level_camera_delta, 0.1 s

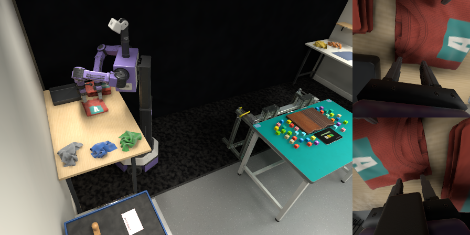R -611 1359 1813, 6 99 -13, -39 14 91, 48. L -738 1358 1747, 6 99 -12, 48 -13 -87, 48. Base. Camera 2219, 5 65 76, 100 -8 0

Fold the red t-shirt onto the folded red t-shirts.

R502514496500500500500 L503515496500500500500 B500500500
